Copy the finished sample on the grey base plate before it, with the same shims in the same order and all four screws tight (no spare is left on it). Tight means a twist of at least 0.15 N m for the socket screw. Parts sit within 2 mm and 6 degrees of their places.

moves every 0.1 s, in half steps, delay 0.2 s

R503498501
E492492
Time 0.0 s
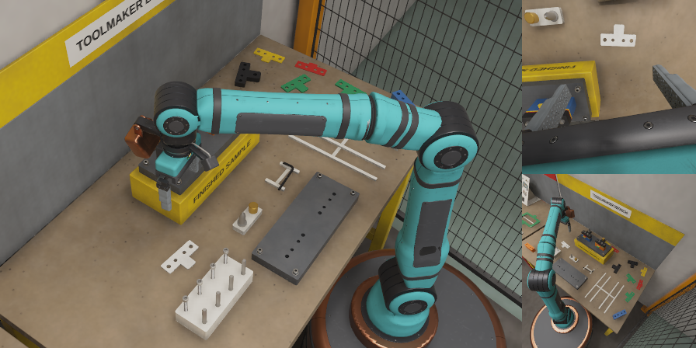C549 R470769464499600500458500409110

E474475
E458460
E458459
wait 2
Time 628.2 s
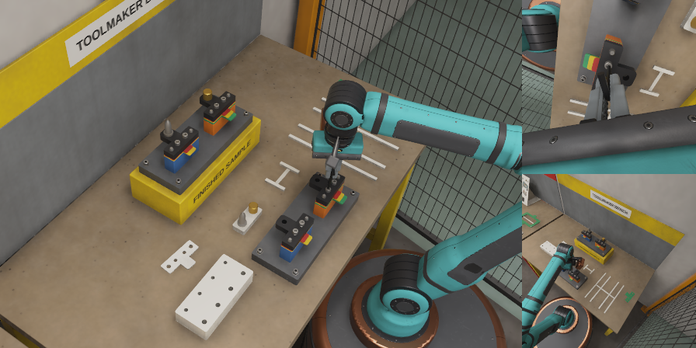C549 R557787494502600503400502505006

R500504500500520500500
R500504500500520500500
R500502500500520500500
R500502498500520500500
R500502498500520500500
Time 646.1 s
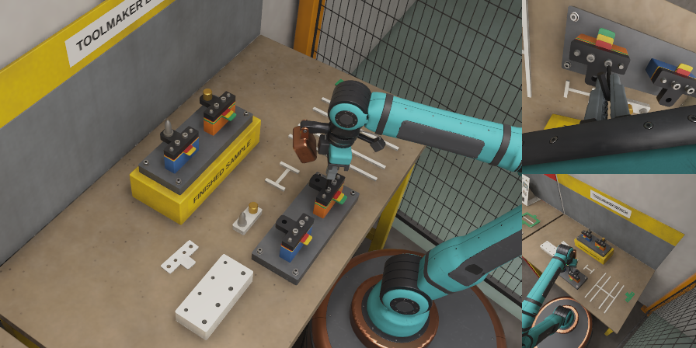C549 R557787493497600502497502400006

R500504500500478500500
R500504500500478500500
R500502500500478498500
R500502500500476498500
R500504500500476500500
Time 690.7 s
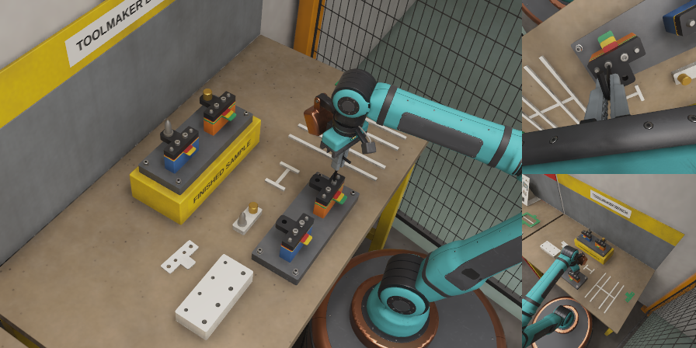C549 R562786500499600500426499433006

R496482493501476501500
R494482489501468501500
R492484486500464500500
R490490482500458500500
R488496481500456500500
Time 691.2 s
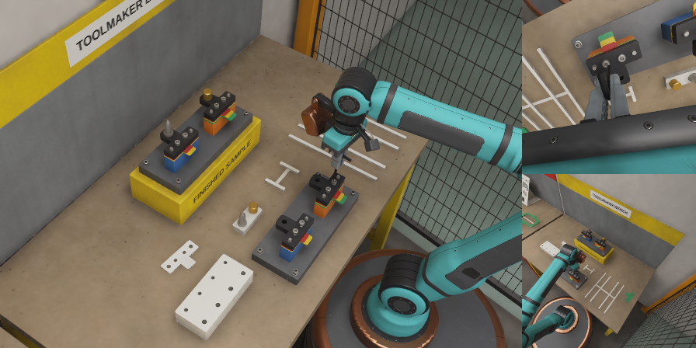C549 R561783499499600500436500423006

R489498483500454500500
R489498483498454501500
R488498483498454501500
R488498479500452500500
R487498479500452500500
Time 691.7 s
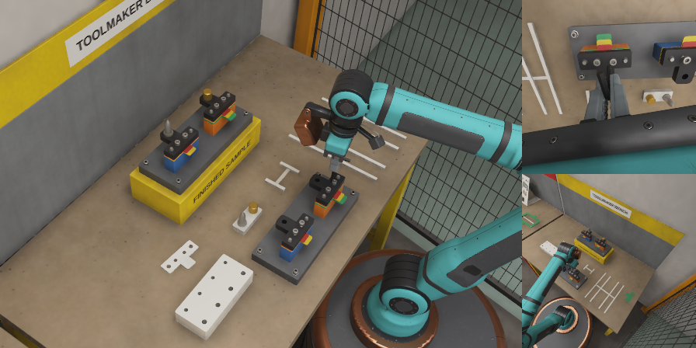C549 R558782495499600500465500406006

R487498478500452500500
R487498482498454500500
R489498481500454500500
R488498480500454500500
R488498479500454500500
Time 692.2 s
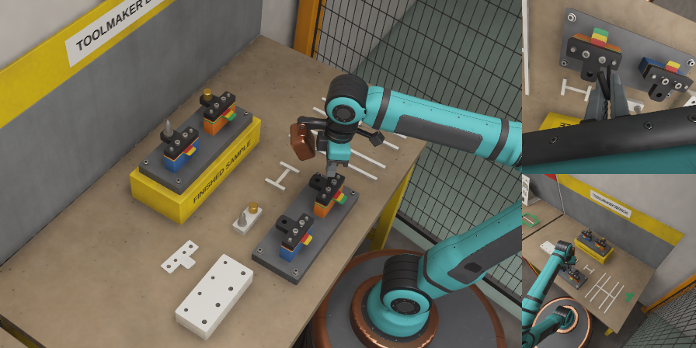C549 R555782491499600500501500400006

R487498480498454500500
R488498481498454500500
R487498479500452500500
R489498479499452502500
R488498479499452502500
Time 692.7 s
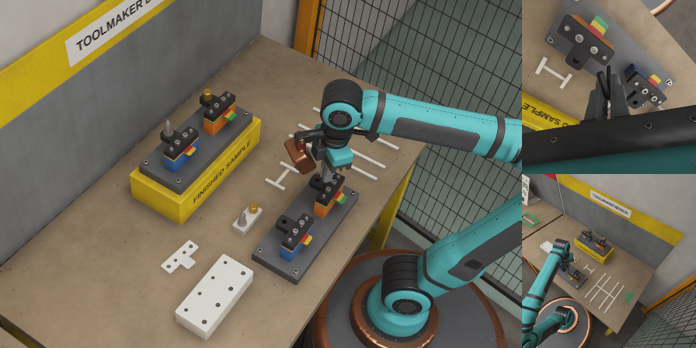C549 R553782486500600499536499407006

R487496479500454500500
R489496480500454500500
R489498481500454500500
R489500479500454500500
R488500478500454500500
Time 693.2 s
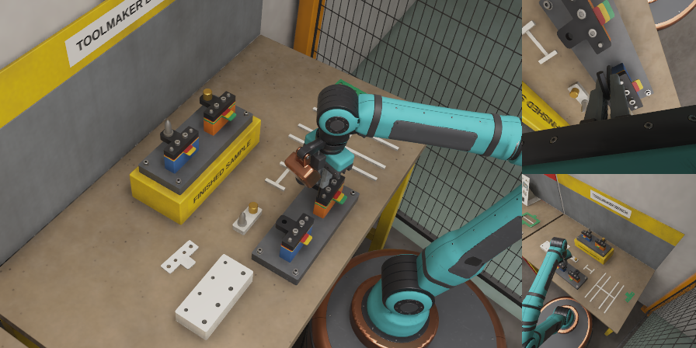C549 R550782482500600500567500426006

R488500479500454500500
R490502483498454501500
R489502481500452500500
R488500481500452500500
R488500481500452500500
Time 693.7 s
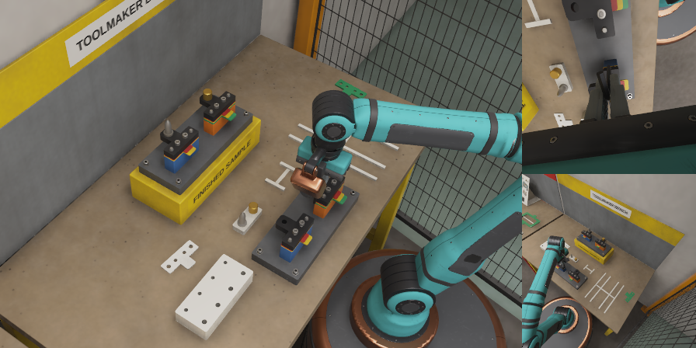C549 R547782477500600499589500455006

R490500482500454500500
R491498482500454500500
R491496481500454500500
R490496481500454500500
R489498482498454500500
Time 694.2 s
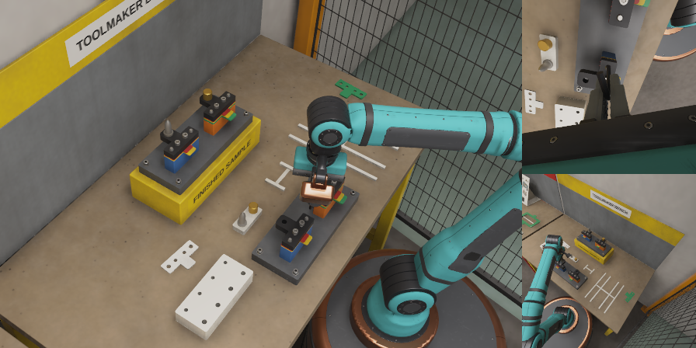C549 R544783474500600500599500490006

R489498482498454500500
R488500481500454500500
R489500482500456500500
R492502483502460501500
R494504487502464501500
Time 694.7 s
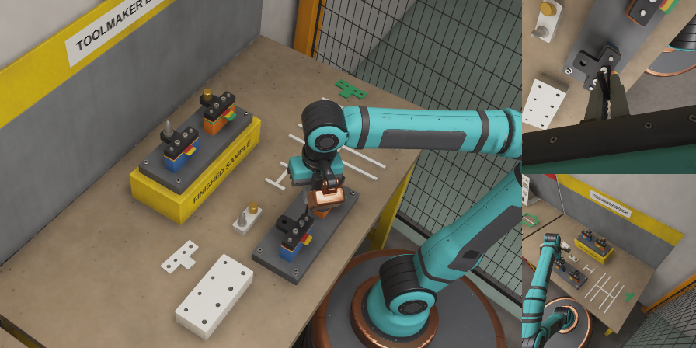C549 R542782469500600499597500526006

R495508491502470501500
R496510494502476501500
R498508495504482502500
R500504496503486502500
R501502498502490501500
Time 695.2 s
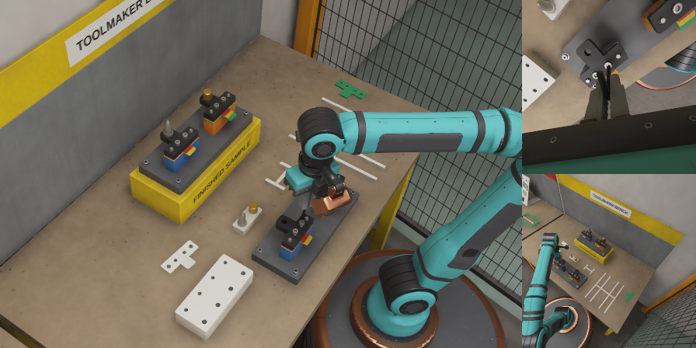C549 R540784467500600500587500550006

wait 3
R501498498
hold
R501500498
R503502499
R503504499
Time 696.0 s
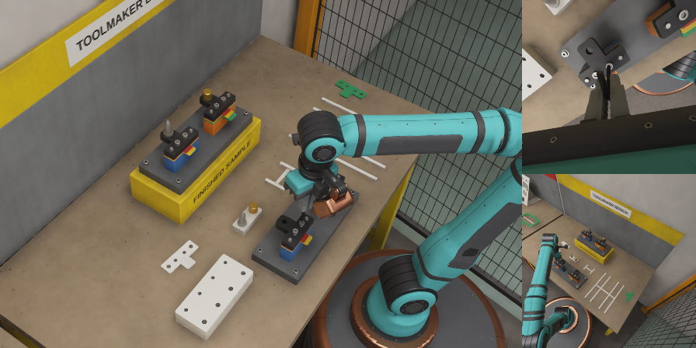C549 R540785467499600502583500556006

R504504501
R503504499
hold
R501502498
hold
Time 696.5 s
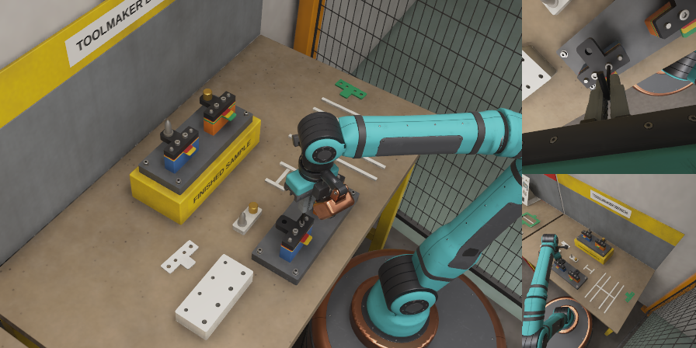C549 R540786467499600502583500556006

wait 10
R500500500
hold
hold
R501502498
hold
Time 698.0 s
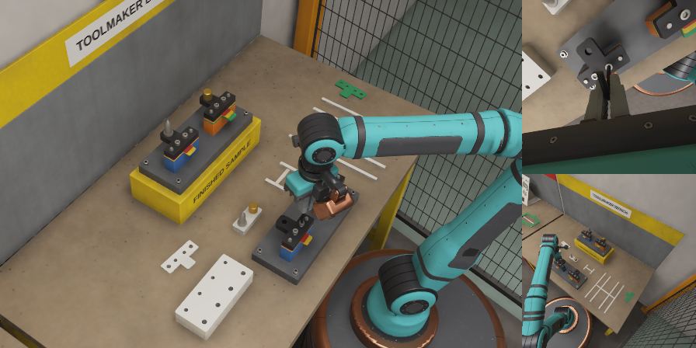C549 R540786467499600502583500556006

R501500498
hold
hold
R502500497
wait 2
R503500499
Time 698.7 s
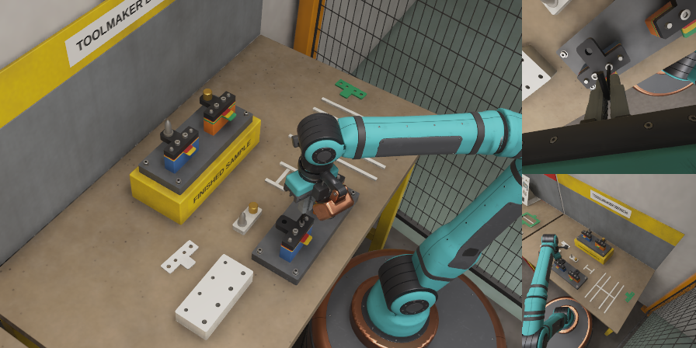C549 R540786466499600502583500556006

hold
R501500498
R501500498
hold
R501502498
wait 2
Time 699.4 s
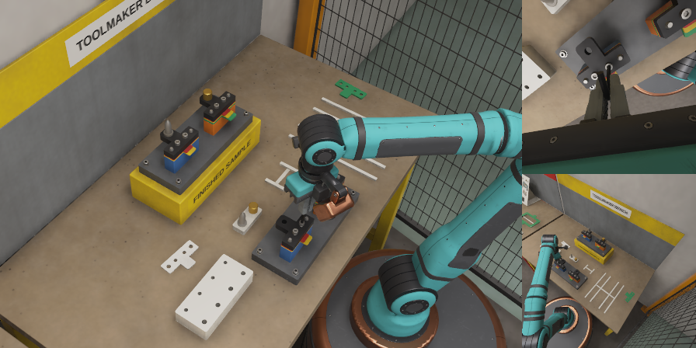C549 R540787466499600502583499556006

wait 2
R501500498
R501502498
hold
R503502499497500501500
R503502499
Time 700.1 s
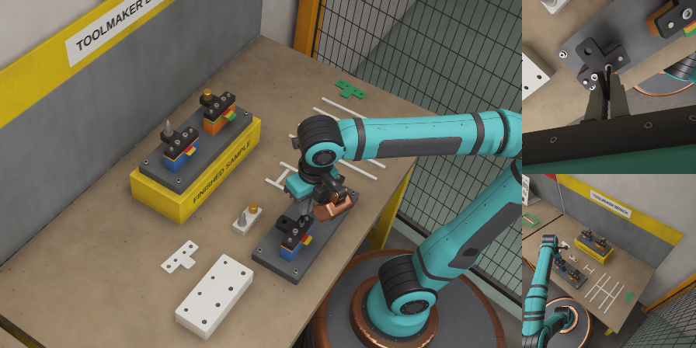C549 R540787466499600502583499556006

R500502500497500498500
hold
hold
R501502498
R503502499499500502500
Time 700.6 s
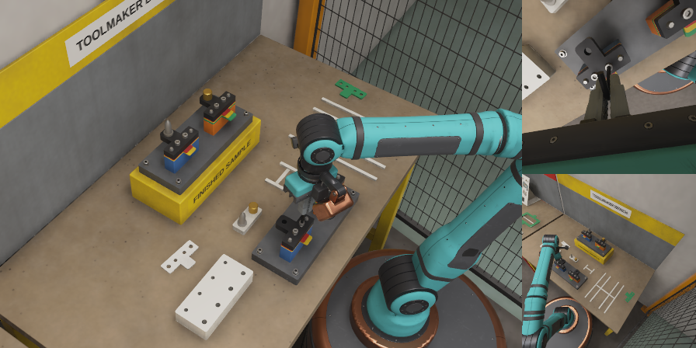C549 R540787466500600500583499556006

hold
hold
hold
R501502498500504500500
R501502498500530500500
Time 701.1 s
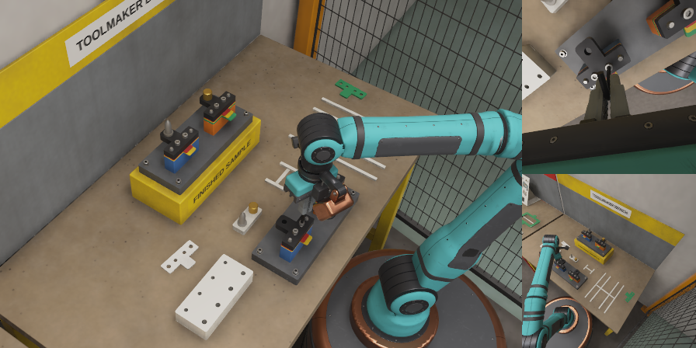C549 R540787467500600500583500556006

R501500498500560500500
R501500498498582499500
R501500498498590499500
R501500498500592500500
R502500498500590500500
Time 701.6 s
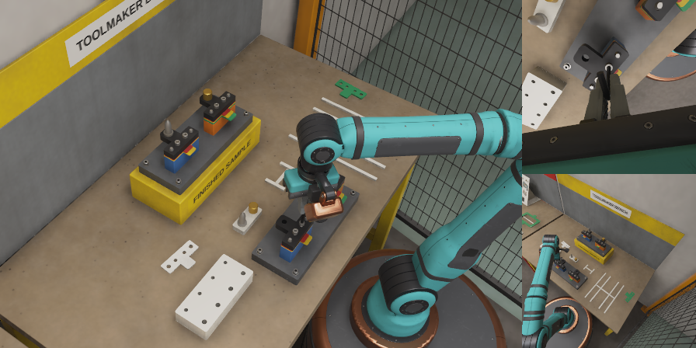C549 R540787466500600500597500523006

R502500498500590502500
R504500500498590502500
R502500499498590501500
R502500499500590500500
R502500499499590498500
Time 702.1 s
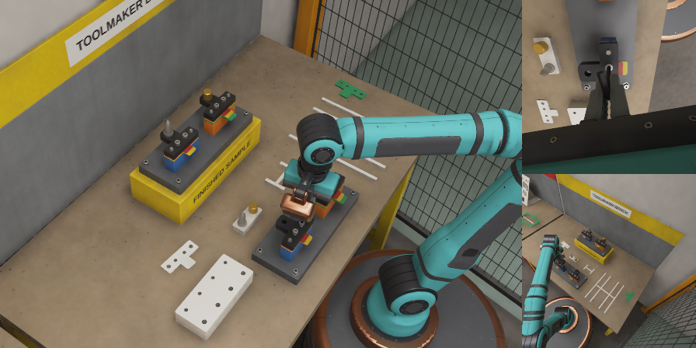C549 R540787466499600499589501455006

R502500499500590500500
R501500499500590500500
R503500500500592500500
R503500499500592500500
R503500499500590500500
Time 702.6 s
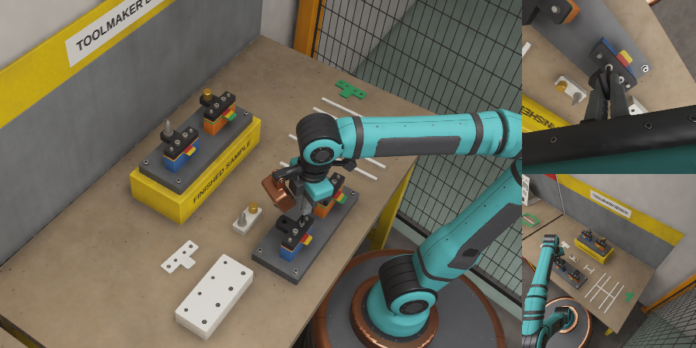C549 R540788467499600500539500408006

R502500498500590500500
R502500498500590500500
R504500498500590500500
R503500497500590500500
R501500497499590498500
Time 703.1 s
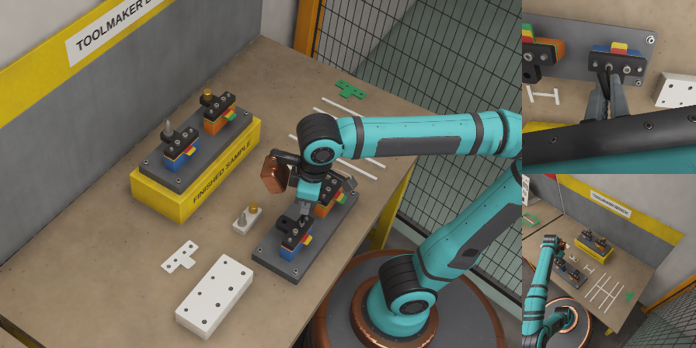C549 R540788467498600500471500404006

R502500499499590498500
R502500499499590498500
R503500500499590501500
R503500500499590502500
R501500498500590500500
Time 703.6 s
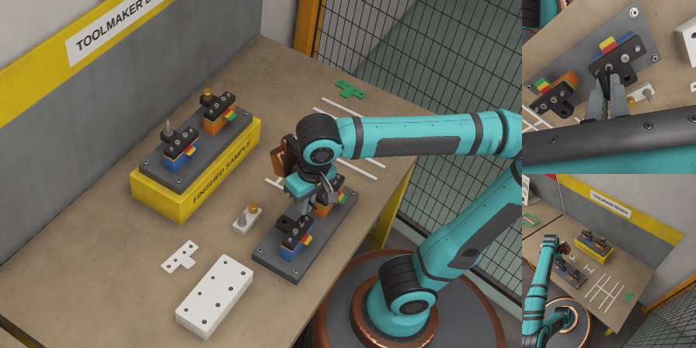C549 R540788467499600500416499446006

R501500498501590498500
R500500498498590498500
R502500498498590500500
R502500500498590500500
R502500498500590500500
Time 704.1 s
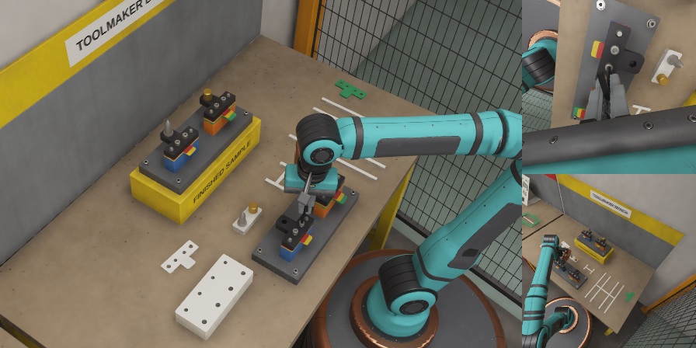C549 R540788467499600501401499512006

R501500497500590500500
R504500498500590500500
R502500499497590500500
R503500500497592500500
R501500498498580499500
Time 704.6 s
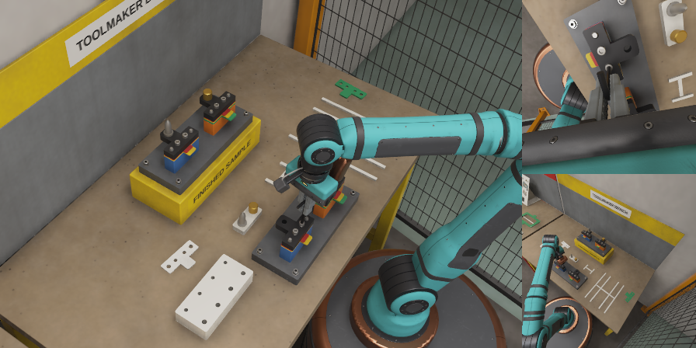C549 R540788466499600501432498573006

R504500498500550500500
hold
R503500499
R501500498499500497500
hold
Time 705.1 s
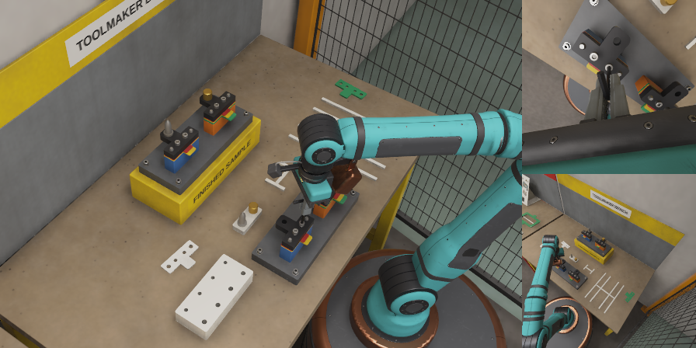C549 R540788466499600501469499595006

hold
R501496498500500500500
R503492499
R503490499
R502488501
R503490499
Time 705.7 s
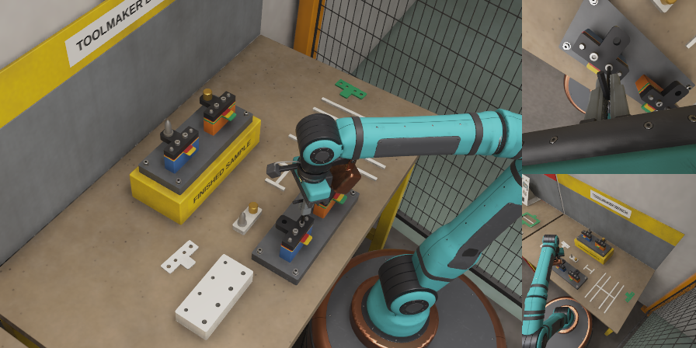C549 R540788466500600501470499595006

R501492498499492497500
R501494498499454497500
R500496500499412497500
R503498499500382500500
R503498499499372502500
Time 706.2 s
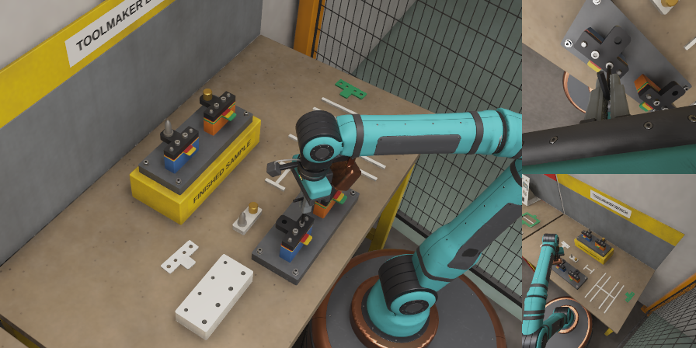C549 R540786466501600500462500592006

R504498498500370503500
R502498499501370502500
R502498499501368502500
R500498500500368500500
R502498500500368500500
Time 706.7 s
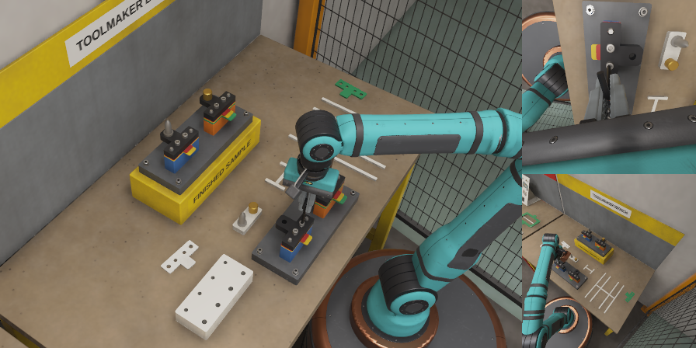C549 R540786466500600500403500522006

R502498498500368500500
R504498500499368502500
R503498499499368502500
R503498500499370501500
R502498499500370500500
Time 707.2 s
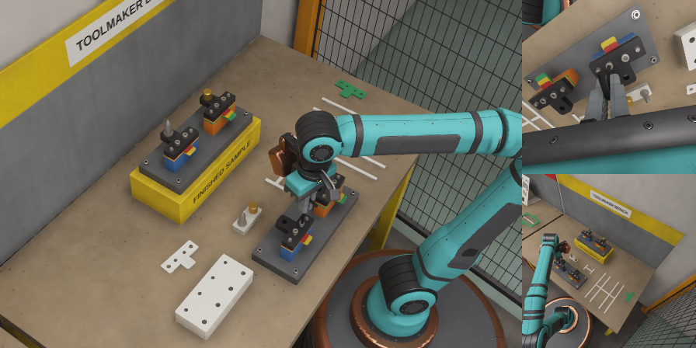C549 R540786466500600500430500429006

R502498499500368500500
R502498500498368500500
R502498500498368500500
R502498500498368500500
R501498498500368500500
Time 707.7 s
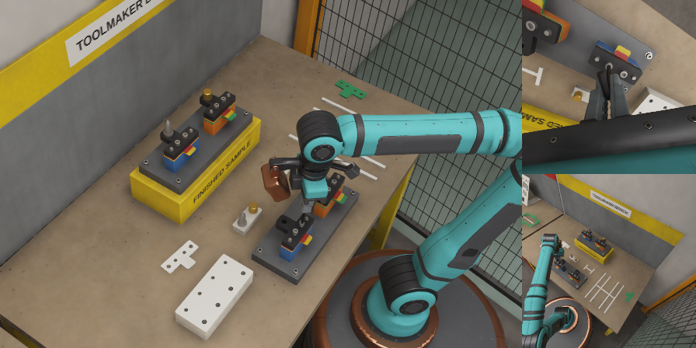C549 R540786466500600500524500403006

R501498498500368500500
R502498499500368500500
R502498499500370500500
R502500499500370500500
R500500500500368500500
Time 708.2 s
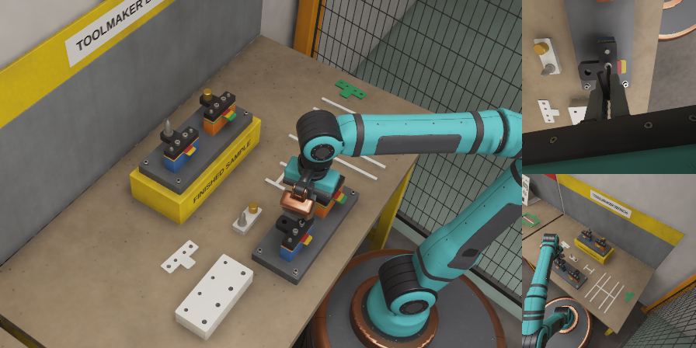C549 R540786466500600499595499469006

R500500500500368500500
R500498500500376500500
R501498498504414502500
R500498500505456504500
R501500499504486504500
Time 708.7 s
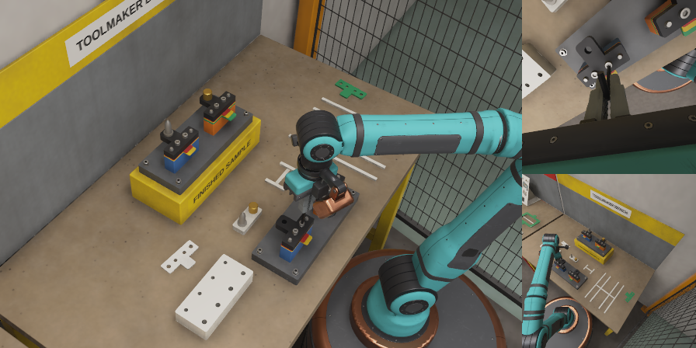C549 R540786467501600500577500564006

hold
hold
hold
R500498500
hold
